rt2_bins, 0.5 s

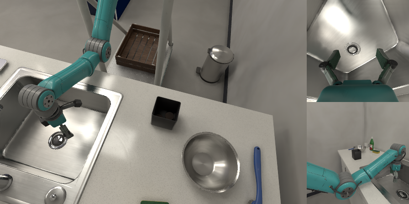R 1019 -7 871, 4 0 -100, 63 78 3, 96. Camera 1176 386 1575, -48 -8 -87, -26 96 6

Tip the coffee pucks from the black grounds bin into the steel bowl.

0 123 141 161 137 95 88 149
